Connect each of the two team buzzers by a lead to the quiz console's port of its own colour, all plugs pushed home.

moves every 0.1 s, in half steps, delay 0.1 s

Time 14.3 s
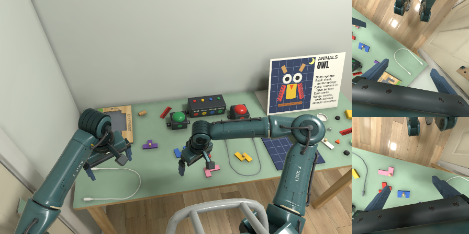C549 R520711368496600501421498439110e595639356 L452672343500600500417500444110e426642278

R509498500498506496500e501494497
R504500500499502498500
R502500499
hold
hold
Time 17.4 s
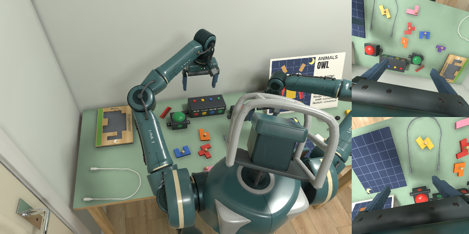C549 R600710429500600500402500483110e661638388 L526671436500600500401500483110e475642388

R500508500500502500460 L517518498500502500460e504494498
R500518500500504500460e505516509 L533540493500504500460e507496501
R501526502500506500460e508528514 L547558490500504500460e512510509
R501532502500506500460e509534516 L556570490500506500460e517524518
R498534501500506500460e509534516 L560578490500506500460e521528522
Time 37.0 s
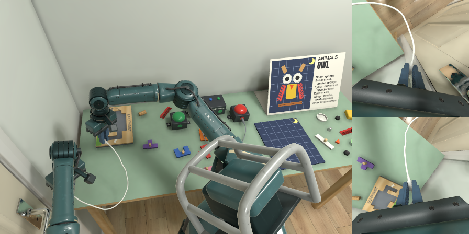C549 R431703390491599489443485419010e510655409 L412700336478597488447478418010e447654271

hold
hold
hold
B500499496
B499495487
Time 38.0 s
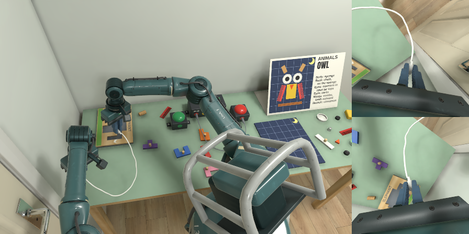C549 R448703409489599490434486427010e532655419 L422700358477597491437478425010e450654292

B491476431
B491475426
B490474423
B490473421
B490473422
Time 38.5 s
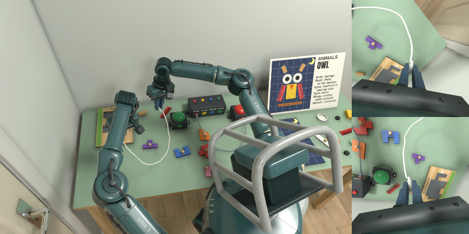C549 R488703439487599493418485445010e569655428 L451700395475597497421478443010e461654322

B491474425
B491475428
B492477434
B493480441
B494483450
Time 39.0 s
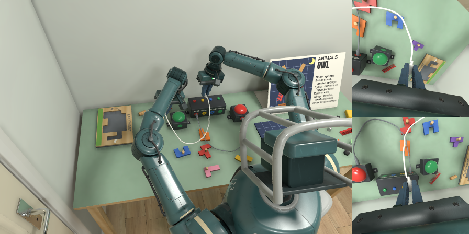C549 R541703460485599497406485470010e616655427 L493700428475597504408478467010e483654355

B496486460
B497490470
B498494481
B499497492
hold
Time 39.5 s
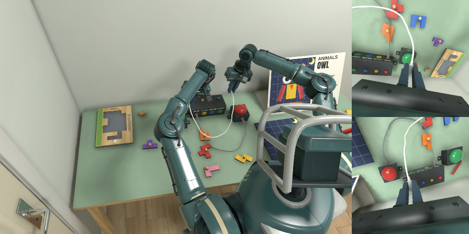C549 R570703465485599499403485483010e638655422 L518700440476597508405478480010e497654369

R498500501
hold
hold
hold
R498514483501500497500 L496516484499500494500
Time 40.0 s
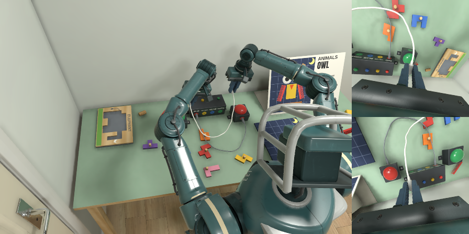C549 R570703465485599499403485483010e638655422 L518700440476597508404478480010e497654369

R495530466501500493500 L493532463496500489500
R493542449500500488500 L487548443495500482500
R490552440501500486500 L484558434493502479500
R488562441501500486500 L483568436492502477500
R487568452500500488500e484510504 L485574449492502477500
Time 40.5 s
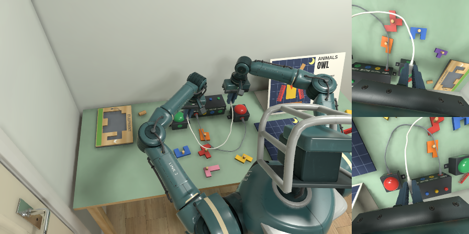C549 R568713453495600500402495483010e639656422 L515712428490599504402491482010e482658363

R490574485501500493500 L486580483494502485500
R490580515500500496500 L487586514495500491500
R492582534 L490584535
R492576539 L490578540
R493562533 L492562536
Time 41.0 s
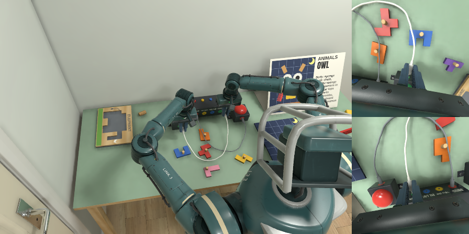C549 R565734454500600499401500483010e633664424 L511734428500600499402500482010e476672361

R496546525e479518503 L495546528
R496530518e487510501 L499530519
R496514514 L500516512
R499506507 L498506505
hold
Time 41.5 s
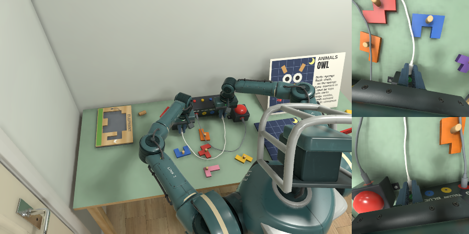C549 R564744459500600500401500483010e628670425 L510744434500600499402500482010e481678365

L500500500
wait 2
R502500499495500498500
R502500499489500497500 L499500498
R499500498486500496500 L497502499
R499498498487500498500
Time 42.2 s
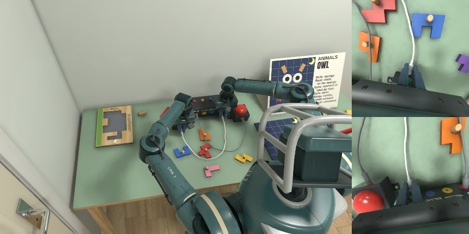C549 R564744459501600496401500483010e627671425 L510744434500600499402500482010e481678365

R500500500490500499500
R500500500493500499500
hold
hold
hold
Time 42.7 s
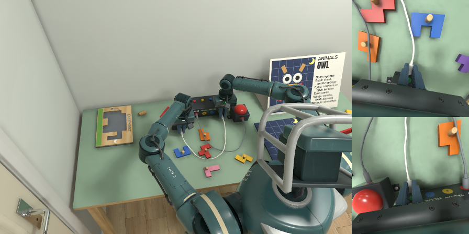C549 R564743459502599488401500483010e624673425 L510744434500600499402500482010e481678365

hold
R499498503 L499500503
R500498504 L498500505
R498498505 L499500507
R498500505 L499500507
R498500505 L499500510
R498500505 L497500511
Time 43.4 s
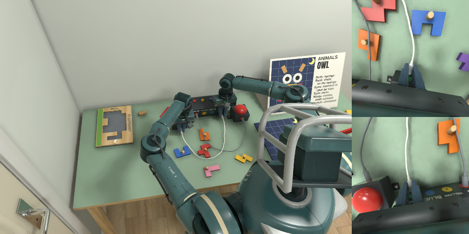C549 R564743460502599488401500483010e623673425 L510744435500600499402500482010e483679366

R498500505 L498500513
R498502505 L498500513
R498500505 L498500513
R499500507 L498500513
R499500507 L497500515
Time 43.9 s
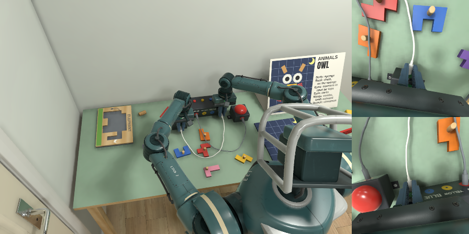C549 R563743461502599488401500483010e622674425 L509744437500600499402500482010e485679368

R499500510 L496502518
R498498513 L497502520
L497502515
R498498508
L497502515
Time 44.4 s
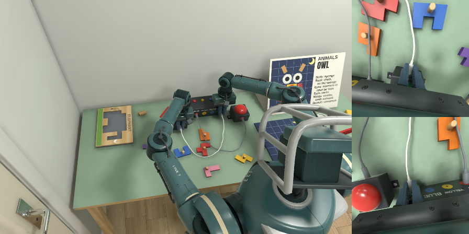C549 R563743462502599487401500483010e621674425 L509744439500600497402499482010e488679369

hold
hold
hold
R498498505503500501515
R498498505503500501508
hold
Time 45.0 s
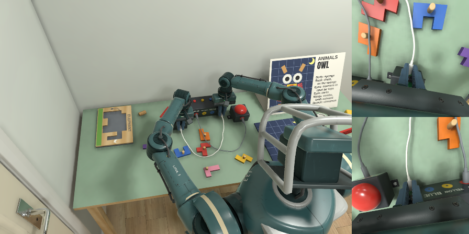C549 R563743463502599488401500483015e621674425 L509744439500600497402499483010e488679369

hold
hold
R501506497513500502500
R502508495523500504482
R503506496518500504500
hold
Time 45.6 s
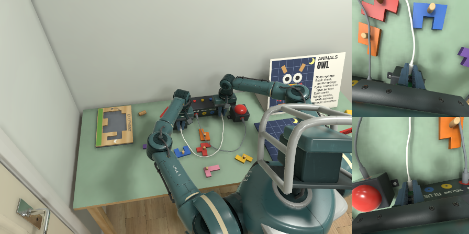C549 R563743462501600497401500483011e625672425 L509744439500600497402499483010e488679369

hold
R500502500
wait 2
R499502503
R498502505
R499502510
R498502513
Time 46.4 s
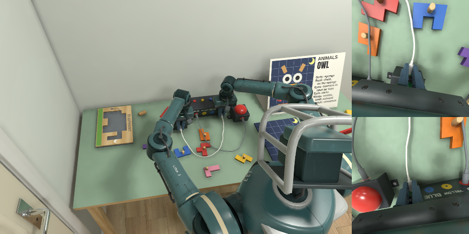C549 R563744462500600500401500483010e626672425 L509744439500600497402499483010e488679369

R497502515
R496504518
R497504520
R496504523
R496504523
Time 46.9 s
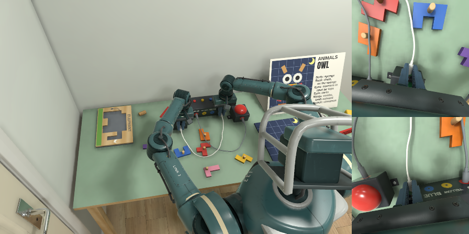C549 R563744463501600498401501483010e625672425 L509744439500600497402499483010e488679369

hold
hold
hold
R499504510 L499502507
R501504502e507488501 L502502499
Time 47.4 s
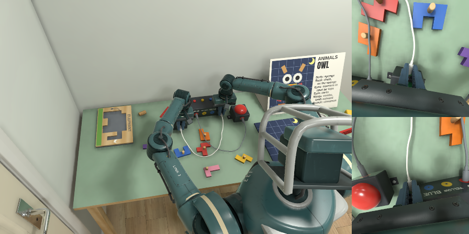C549 R563743464501600498401501483010e624673425 L509744439500600497402499483010e488679369

R500504500e506488499 L501502497
R502504499e503498501 L503500496
hold
hold
hold
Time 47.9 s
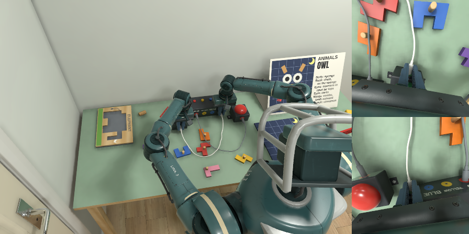C549 R563744464500600500401500483010e625671425 L509744439500600500402500482010e485679368

L500500500500500500500
hold
R501502497
hold
R501502497500500500516 L499500498500500500516
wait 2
L500500500
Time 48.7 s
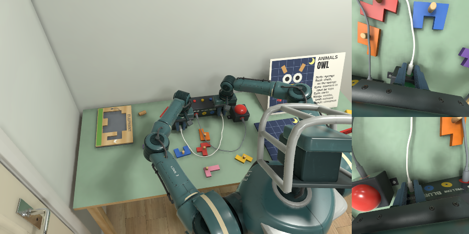C549 R563744464500600500401500483023e626671425 L509744438500600500402500482025e485679368

L500498500
R500484496 L502484495
R500462491 L502464487
R501434481 L504436477
R503414473500500500514 L506414474500502500514
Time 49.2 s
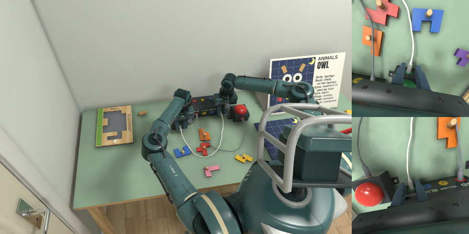C549 R563738462500600500401500483026e627669425 L509738436500600500402500482026e484677367

R505410472e518450492 L507408471
R503418473e513452491 L505418472497500499500
R504438477 L502438478
R503460485 L501460486
R502482495 L503482494
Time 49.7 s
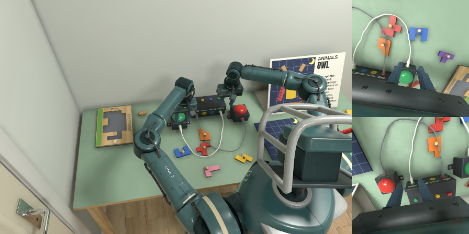C549 R564718455500600501401500483040e632658423 L510718430500600500401500483040e478666362

hold
L500500500
hold
hold
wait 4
R498526513500500500484
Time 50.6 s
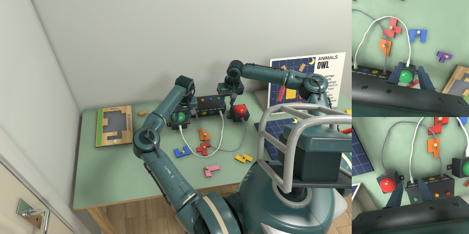C549 R564716455500600500401500483040e632657423 L511716429500600499402500483040e478665362

R496554525
R496578534
R494588535
R496586525e476540506
R496572514500500500500
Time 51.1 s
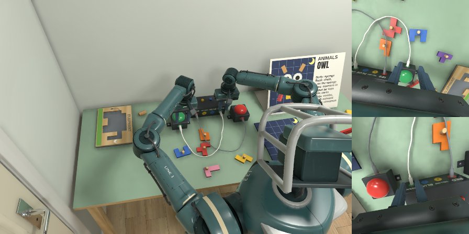C549 R563734462500600500401500483024e628666425 L511716429500600499402500483040e478665362

R499550507
R499534503
R501516502
hold
hold
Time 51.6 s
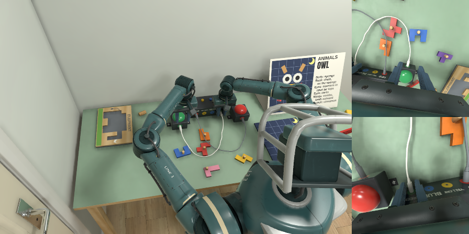C549 R563744464500600500401500483024e625672425 L511716429500600499401500483040e478665362

R499500498500500500476
hold
R500500500
hold
hold
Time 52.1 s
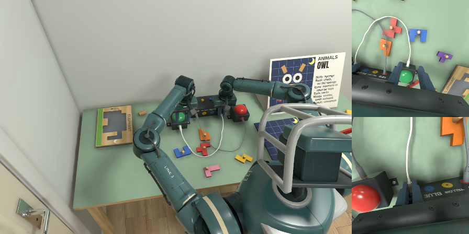C549 R563744464500600500401500483010e625672425 L511716429500600499401500483040e478665362

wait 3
R499500503
R498500508
R497500511
R497500515
R496500518
R496500518
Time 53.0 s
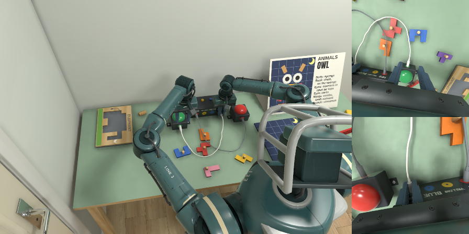C549 R563744464501600498401500483010e624672425 L511716429500600499401500483040e478665362

R495500521
hold
hold
R497500511
R499500503
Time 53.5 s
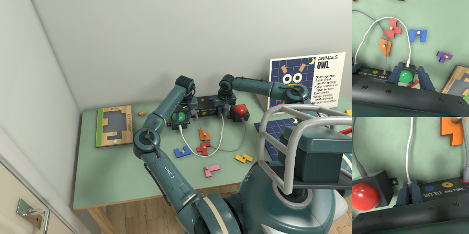C549 R563744464501600497401501483010e623673425 L511716429500600500401500483040e478665362

R500500500
hold
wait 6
R499498498
hold
hold
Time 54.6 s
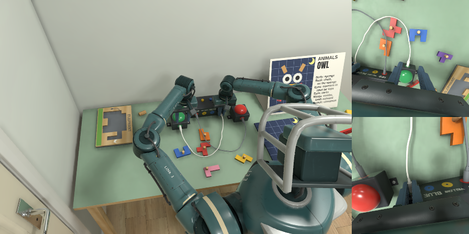C549 R563744464500600500401500483010e625672425 L511716429500600499401500483040e478665362

R499498498500500500516
hold
hold
hold
R502490499
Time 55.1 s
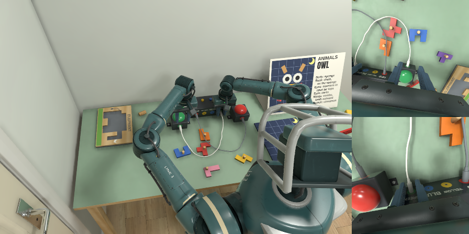C549 R563744464500600500401500483026e625672425 L511716429500600499402500483040e478665362

R503468494
R503442485e519466497
R504420475e524452494
R507410471500500500514e525446491
R507414471
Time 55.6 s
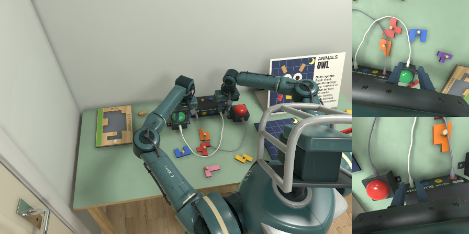C549 R564730460500600500401500483026e629665425 L511716429500600499401500483040e478664362

R505430477
R502452483
R502476492
R501492497
hold
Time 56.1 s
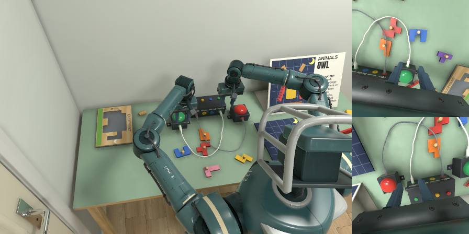C549 R565716455500600500401500483040e633657423 L511716429500600499402500483040e478665362

hold
hold
hold
hold
hold
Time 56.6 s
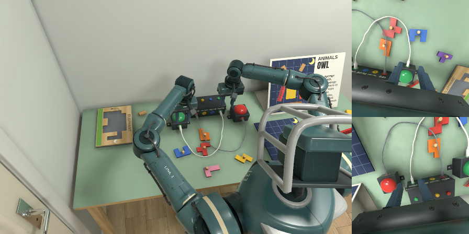C549 R565716455500600500401500483040e632657423 L511716429500600499402500483040e478665362

hold
hold
hold
hold
hold
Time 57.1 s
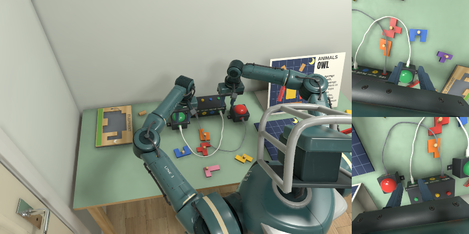C549 R565716455500600500401500483040e632657423 L511716429500600499401500483040e478665362

done
